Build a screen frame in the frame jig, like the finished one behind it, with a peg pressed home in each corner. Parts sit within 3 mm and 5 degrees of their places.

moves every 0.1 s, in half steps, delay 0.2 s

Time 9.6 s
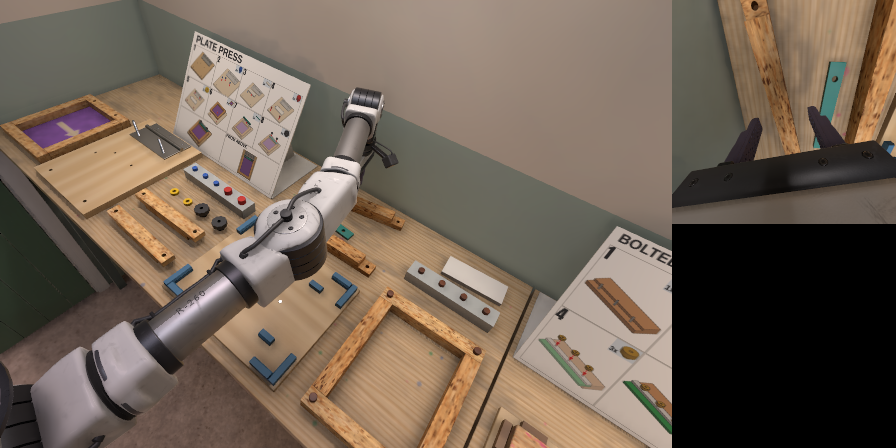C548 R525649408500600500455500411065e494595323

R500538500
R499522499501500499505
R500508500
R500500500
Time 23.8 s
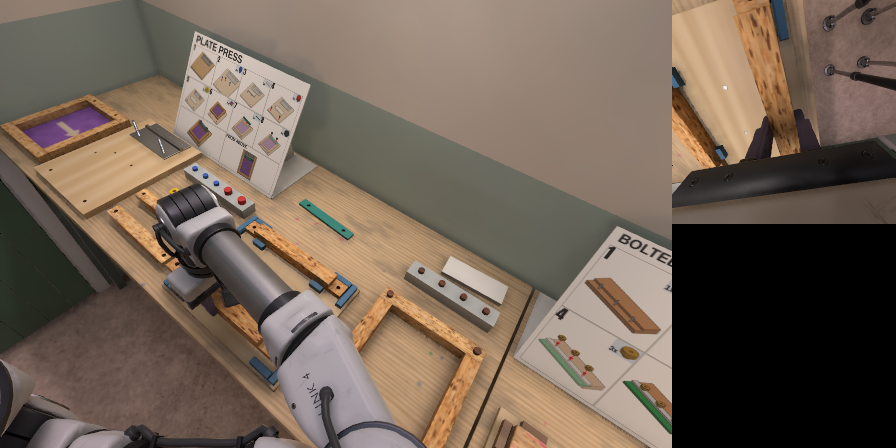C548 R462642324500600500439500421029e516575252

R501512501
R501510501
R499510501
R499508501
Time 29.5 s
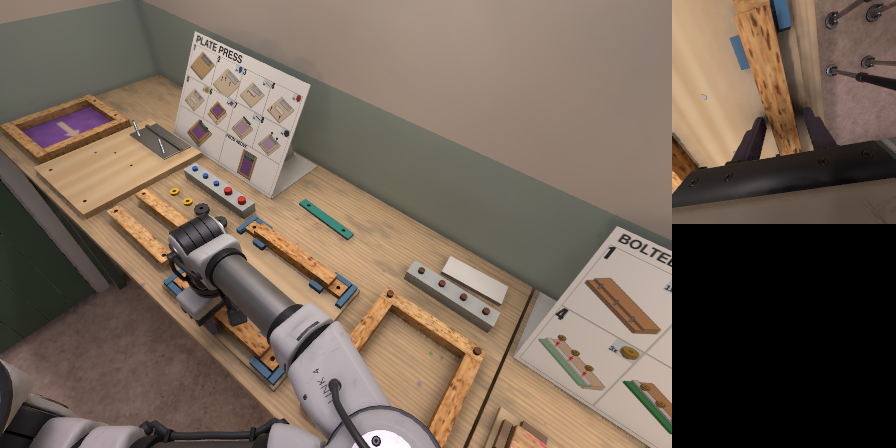C548 R462656324500600500439500421052e518581255

R498436504
R495428512
R490424528
R483426542
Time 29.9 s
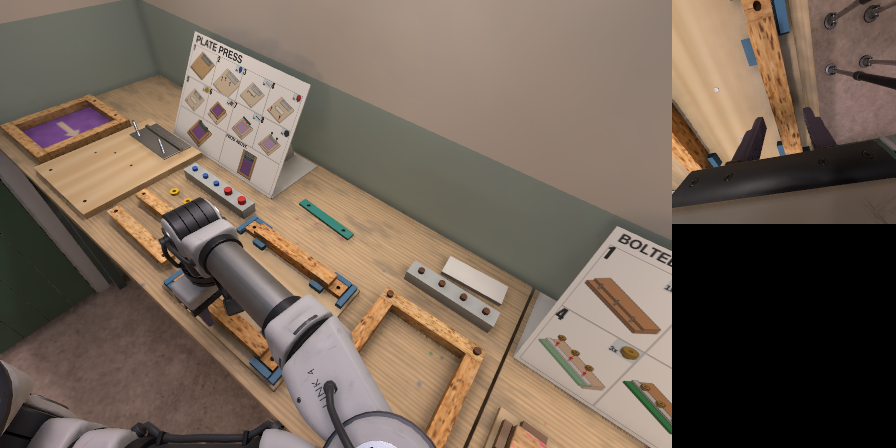C548 R461646324500600501439500421052e517577254

R474432552e491474562
R468440560e497500581
R466446567
R465448572e484486587
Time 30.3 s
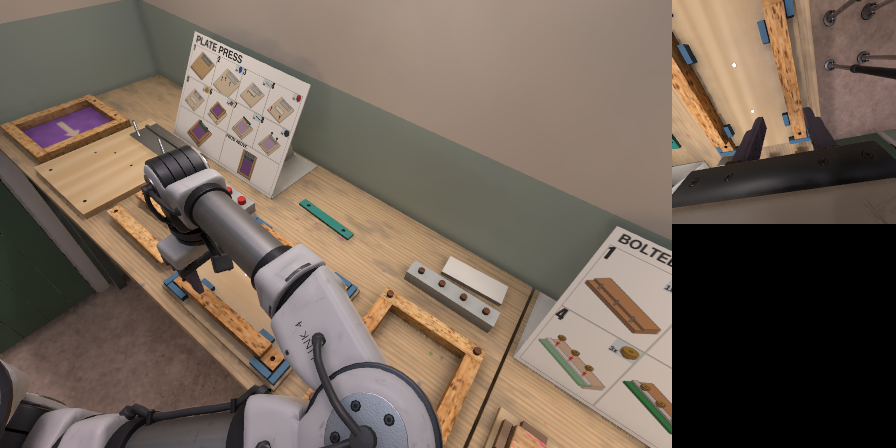C548 R457631333500600500439500421052e515570261

R465452572
R466460567e480496580
R468470563e483514580
R470476559
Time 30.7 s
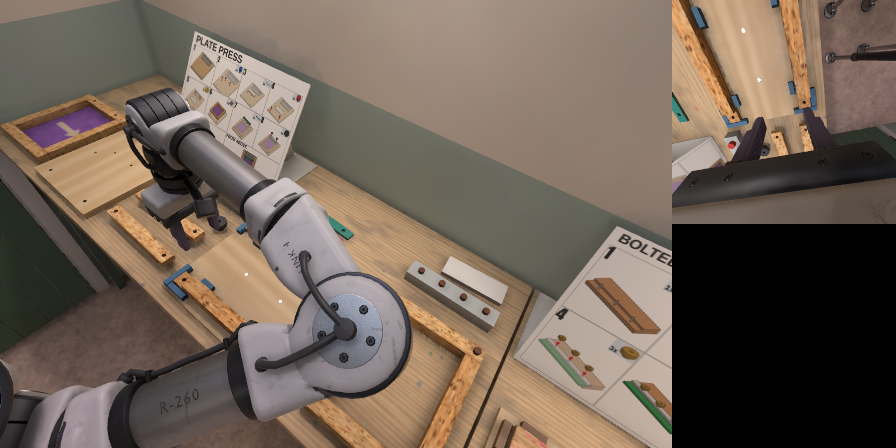C548 R450621348500600500439500421052e512568279

R471482555
R473486548
R476492540
R481496530
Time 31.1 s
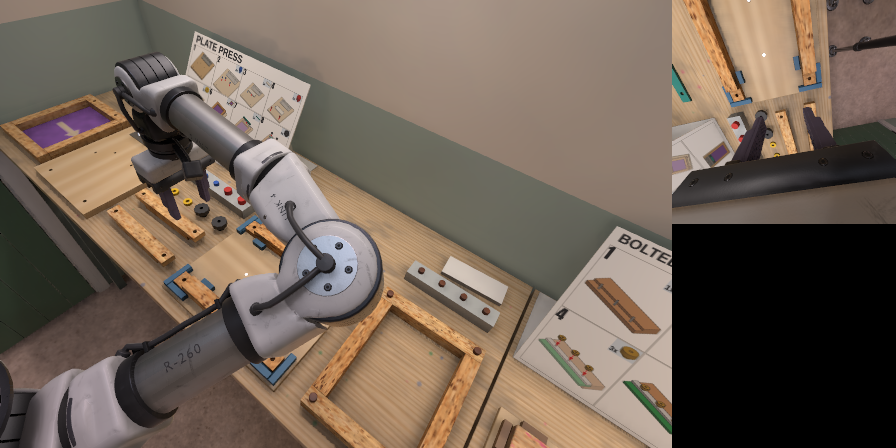C548 R443615361500600500439500421052e506568296

R489498518
R494500508
hold
hold
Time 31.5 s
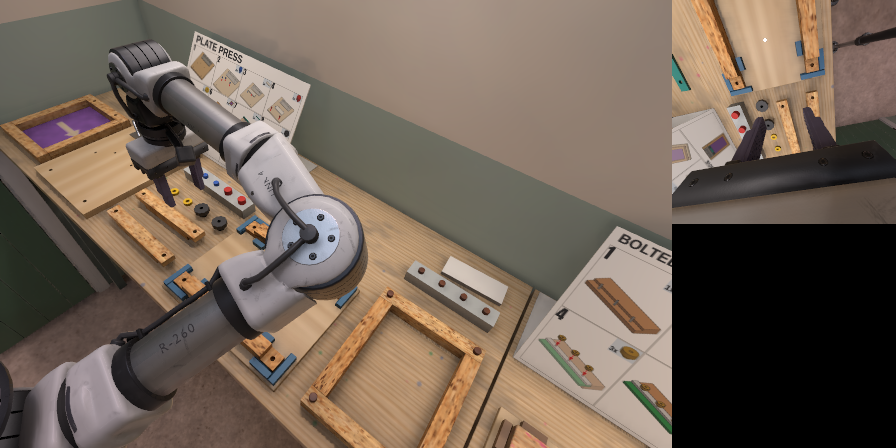C548 R441615365500600500439500421052e503567301

hold
R485506513
R469514528
R454526544500498500500
R447534552
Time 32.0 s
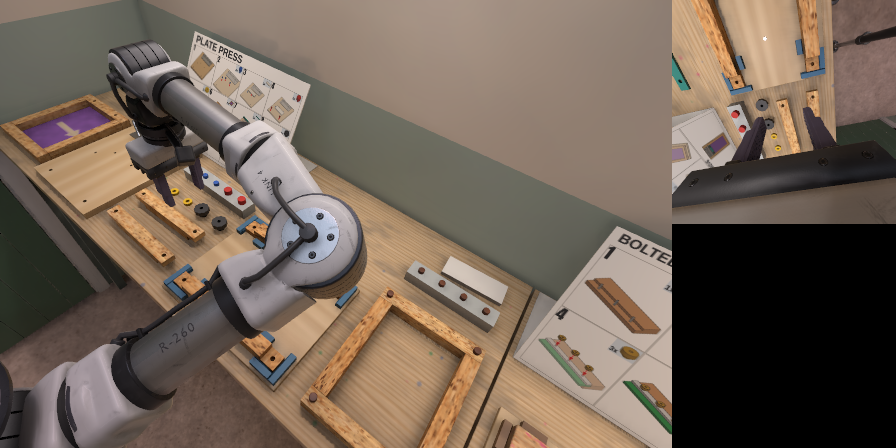C548 R439616367500600500439500421052e501568304

R442544555500496500500
R442552555
R448562549
R458570543
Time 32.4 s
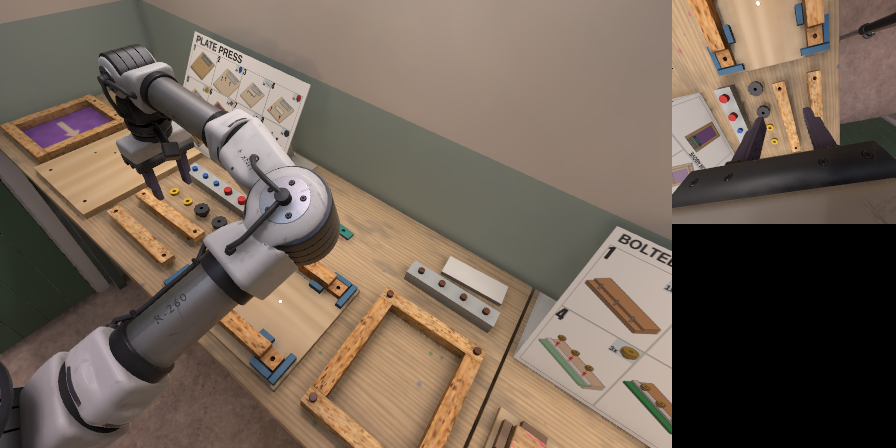C548 R428623377500600500440500420052e493571318

R464576535501498501500
R466580528
R470576521
R478570514
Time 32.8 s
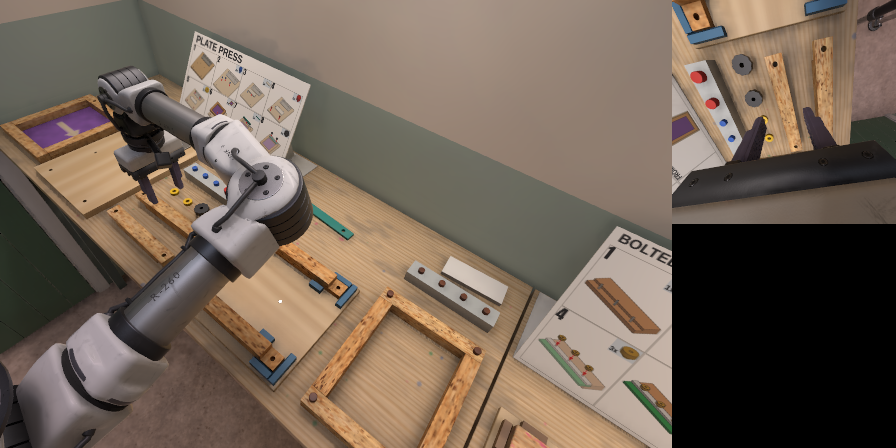C548 R420636385499600500441500419052e488576325

R488564508
R496556501
R499546501
R499536501
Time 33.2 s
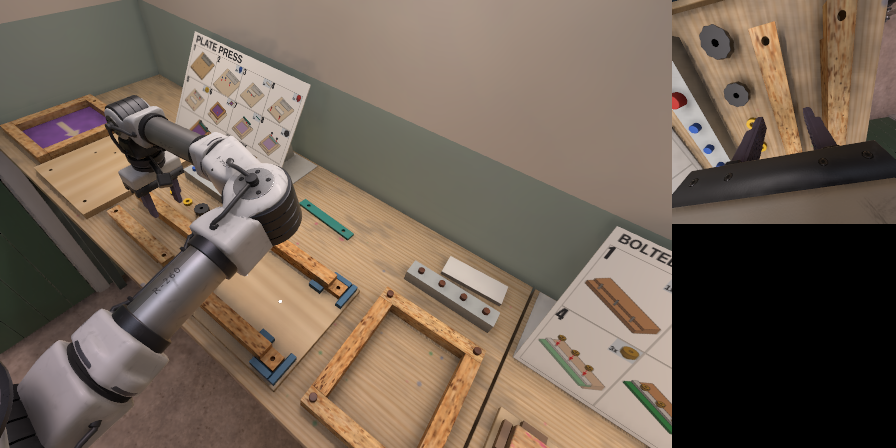C548 R415652389499600500441500419052e484585331

R499520501
R499508499
hold
R500500500
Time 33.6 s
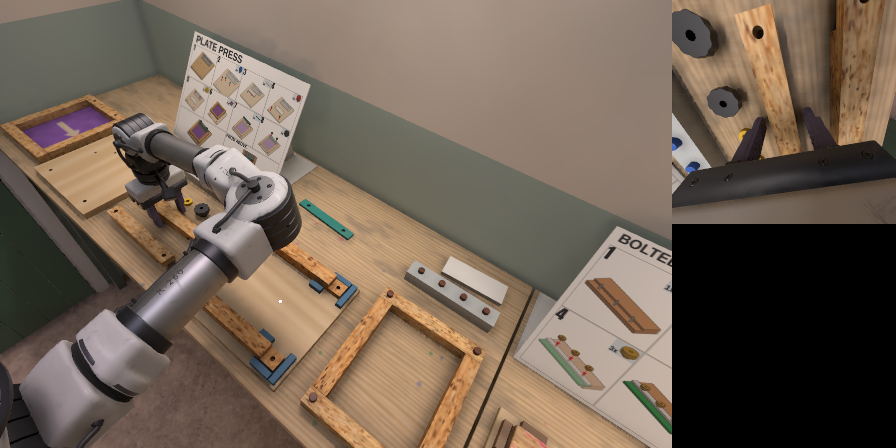C548 R415659389499600500441500419052e484587331

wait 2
R500500500500500500460
R500500500500500500460
R500500500500500500460
hold
R500500500500500500460
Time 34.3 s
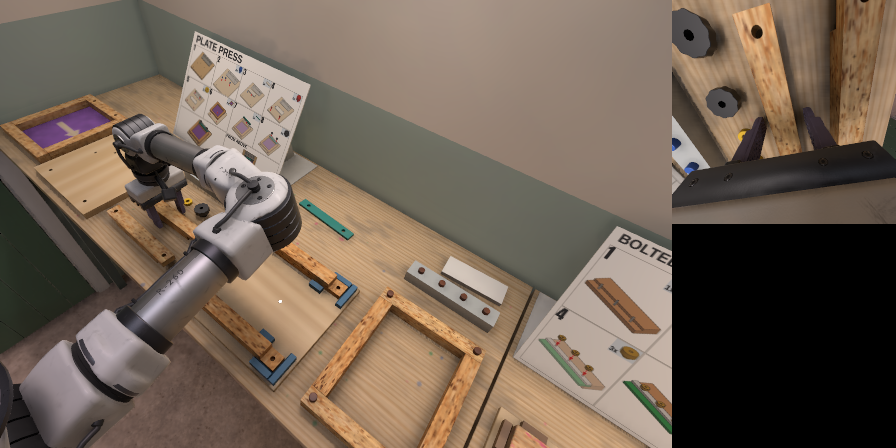C548 R415659389499600500441500419047e484588331

hold
hold
hold
R500478500
R500452500
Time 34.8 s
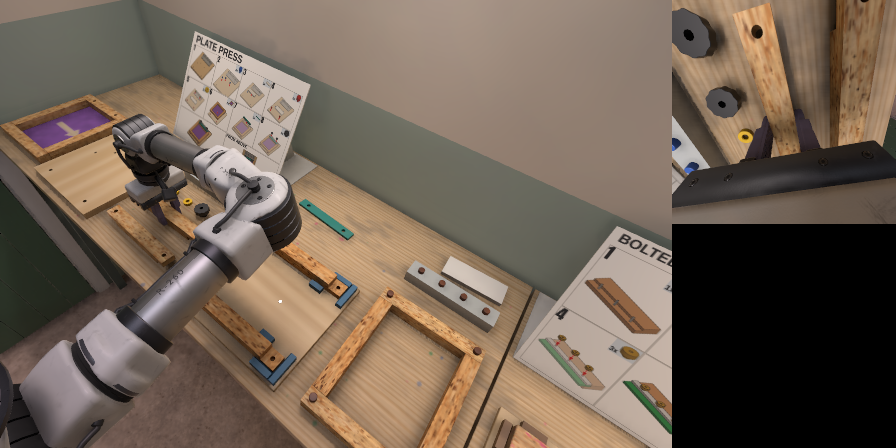C548 R415659389499600500441500419029e484588331

R503428497500498500500
R506420495500494500500
R515428490500484500500
R524448484500472500500
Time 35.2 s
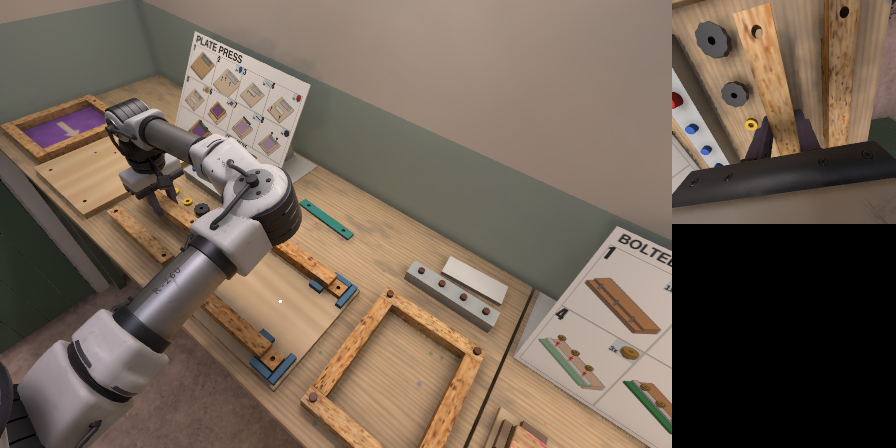C548 R415646388499600501443500418029e484581329

R531472481500466500500
R532488479499464499500
R530496479499464499500
R528496480500464500500
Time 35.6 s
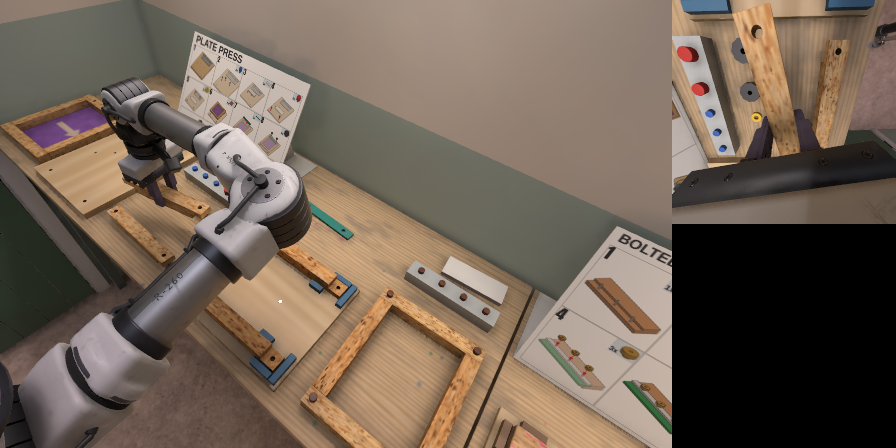C548 R421639384499600500462500407029e489579324

R528498480500464500500
R527498482500464500500
R524500482500464500500
R525500480500464500500
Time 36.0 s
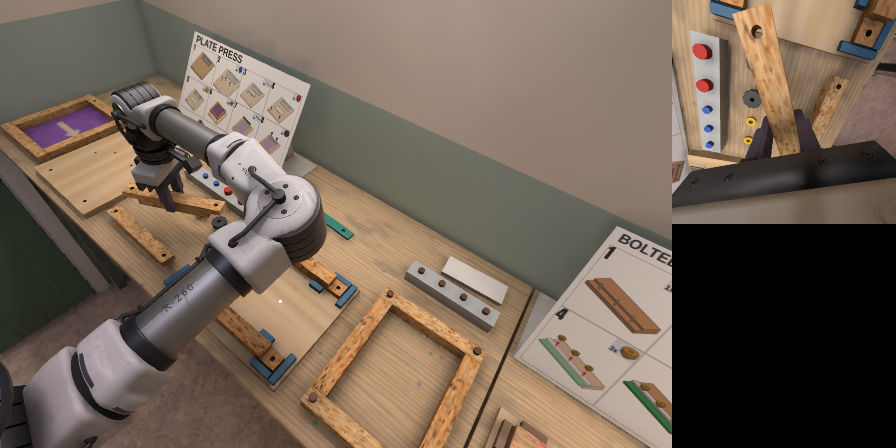C548 R426638380499600500487500401029e494580320

R525500480500464500500
R524500482500464500500
R524500482499464499500
R527500482499464499500
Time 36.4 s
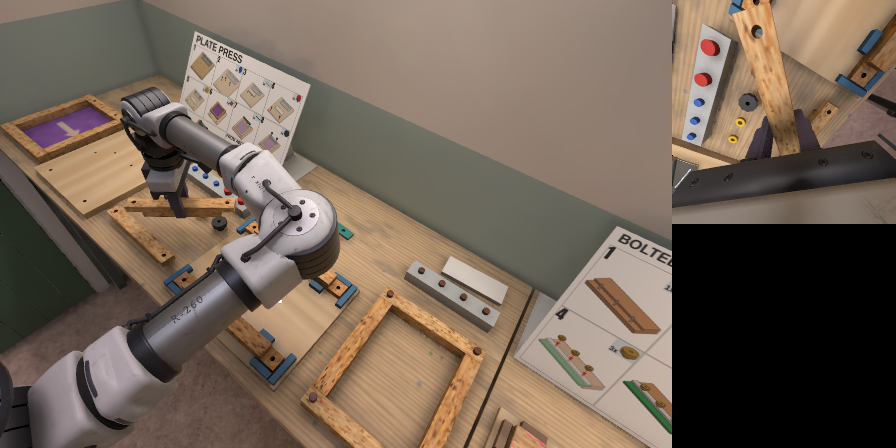C548 R431639377499600500510501401029e498581316

R528500480500464500500
R530500479499466501500
R530500476499466501500
R528498478500464500500
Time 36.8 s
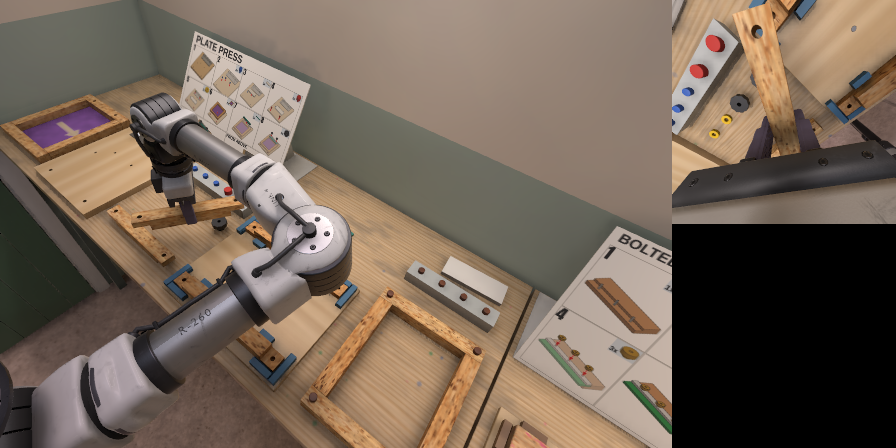C548 R437639372499600500538500408029e503583310

R528498478500464500500
R530498479499466499500
R530500479499468499500
R530502479500472500500
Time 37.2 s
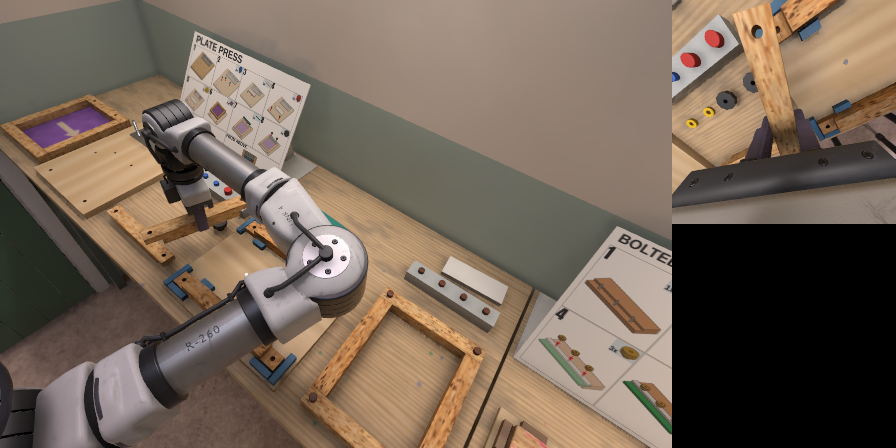C548 R443639368499600499560500420029e507585304

R527508479500474500500
R525512480500478500500
R522514483500482500500
R518512487500486500500
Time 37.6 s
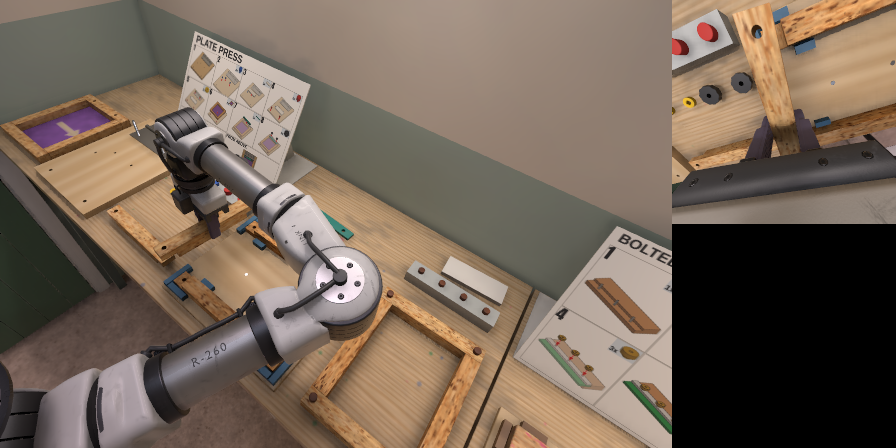C548 R448640364500600499573500432029e510587299

R509508492500490500500
hold
hold
hold
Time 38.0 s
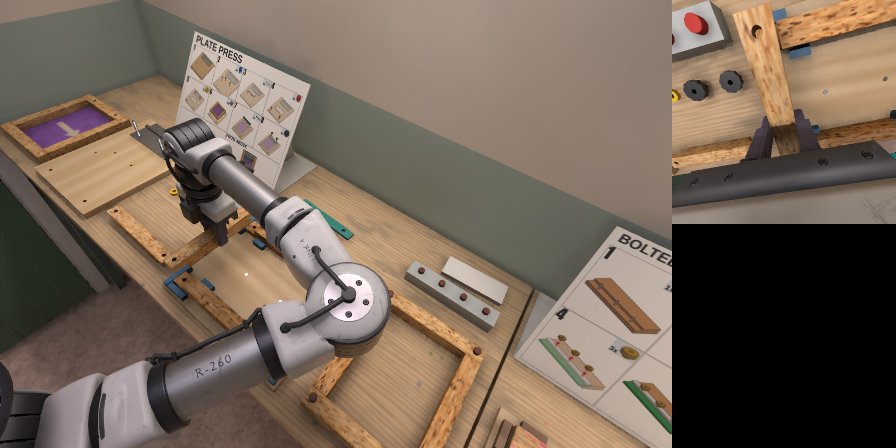C548 R451642362500600499579500439029e512589295

R500508500
R500516500500502500500
R501526501
R503532503e503524500
R501530501
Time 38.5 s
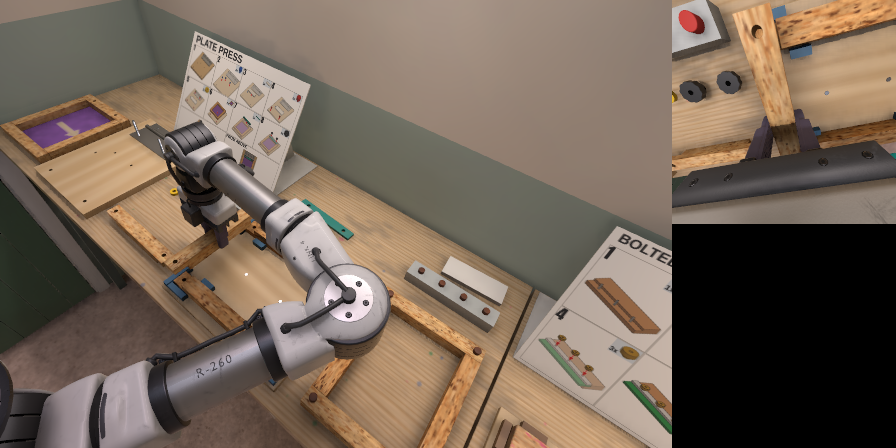C548 R451645362500600499579500438029e513590295

R500524500
R499514499
R499510499
hold
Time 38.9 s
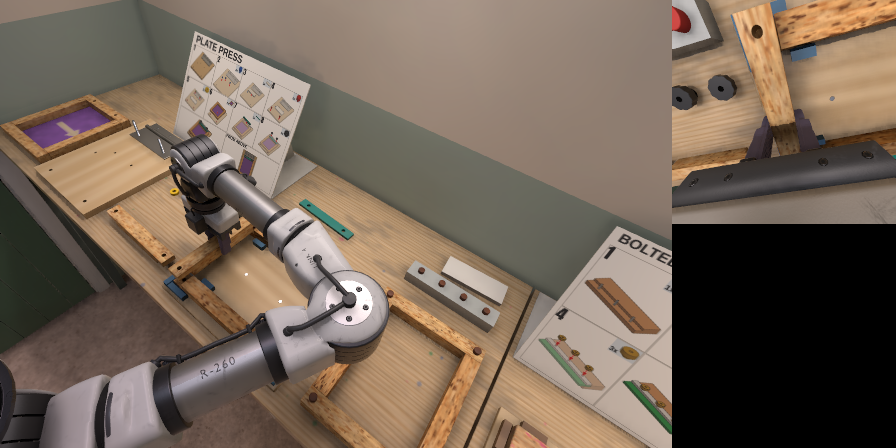C548 R451650362500600499579500438029e513594296

hold
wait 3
R500502500
R500504500
R500506500
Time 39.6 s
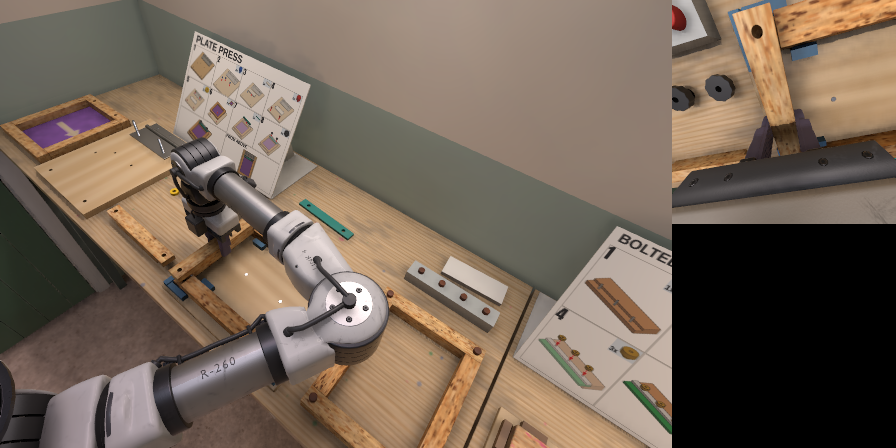C548 R451651362500600499579500438029e513594296

R500506500
R499506499
R500506497
R501506499
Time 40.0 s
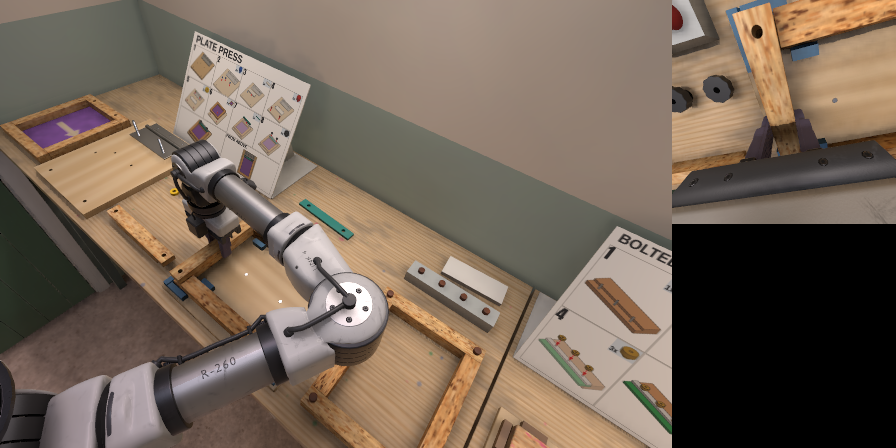C548 R451652362500600499579500438029e513595296

R501508499
R500510497
R500510497
R501508499
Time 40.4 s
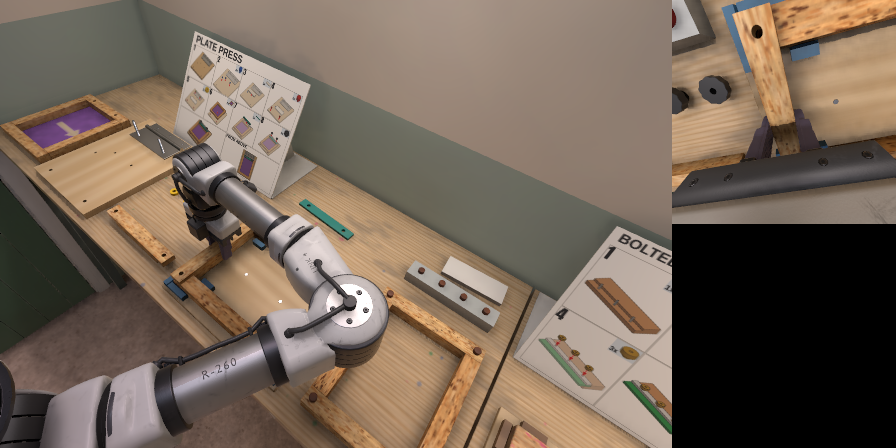C548 R451654362499600499579500438029e513596295

R501508499
R500508500
hold
hold
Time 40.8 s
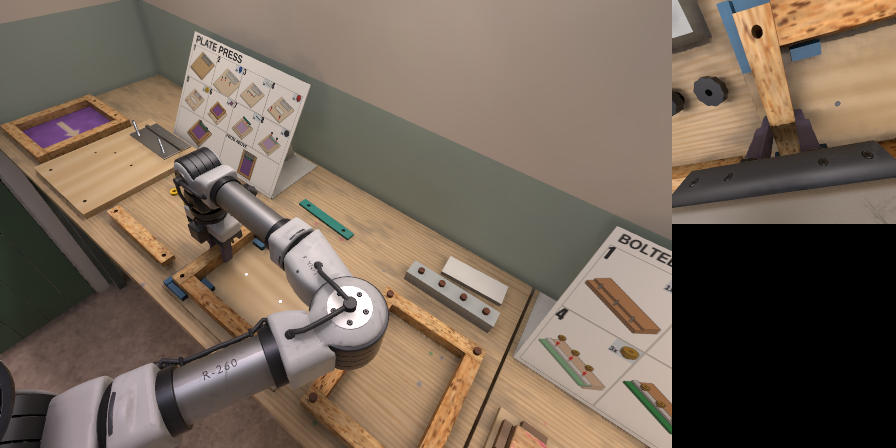C548 R451656361499600499579500438029e513597295

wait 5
R500500500
hold
hold
hold
R500500500500500500523
hold
hold
hold
hold
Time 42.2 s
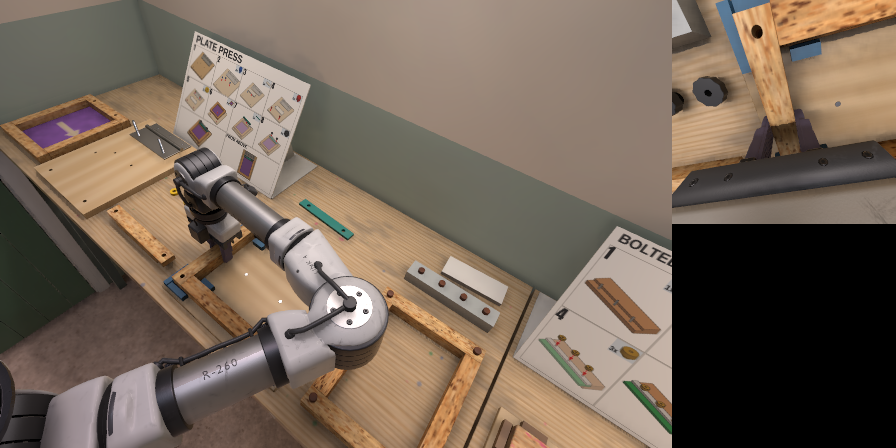C548 R451656361500600499579500438042e513597295

hold
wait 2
R499478501
R494454502500502500500
R486438505500508500500
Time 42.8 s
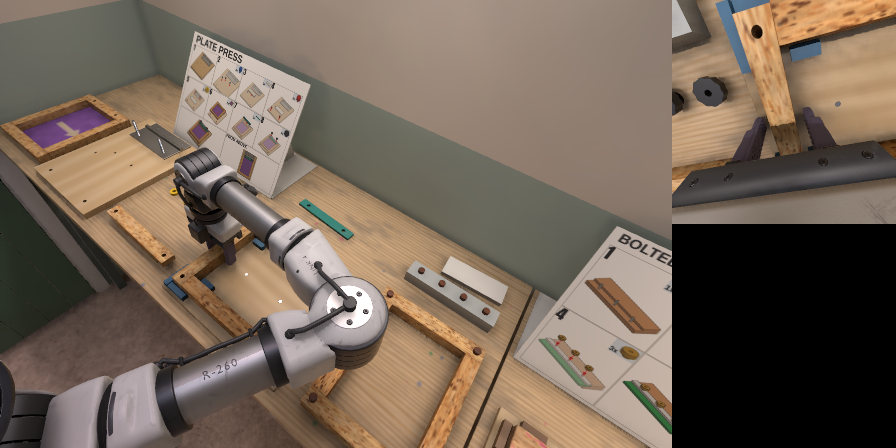C548 R451656361500600499579500438052e513596295

R474438507500516500500
R464452511500526500500
R460470512500532500500
R458488510500536500500
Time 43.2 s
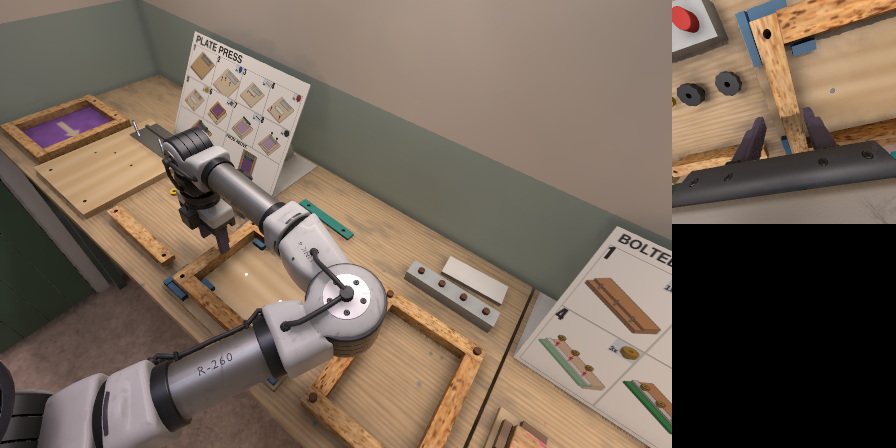C548 R448643363500600499574500432052e511589299

R458496507500536500500
R458500507500536500500
R461500508500536500500
R463500509500536500500
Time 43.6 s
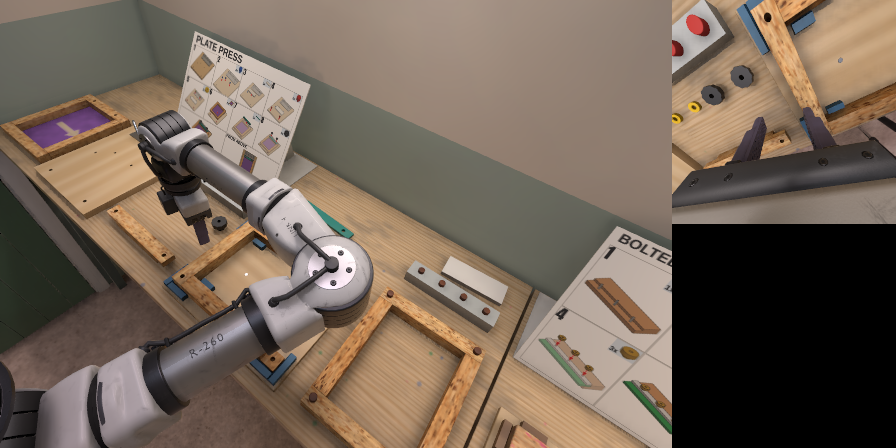C548 R440641364500600500557500418052e507586304

R462500512501534501500
R464502511501534501500
R464502508500536500500
R464502505500536500500
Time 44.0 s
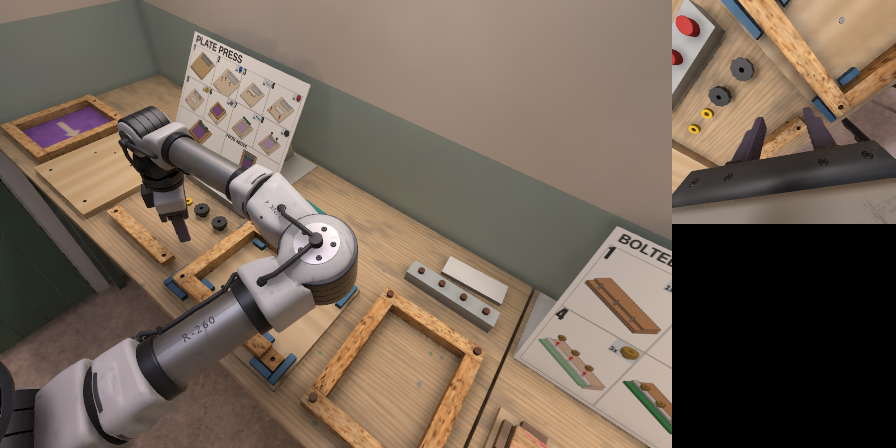C548 R431641367499600500531500405052e502584311

R464500505500536500500
R466500504500536500500
R466500504500536500500
R466502506500536500500
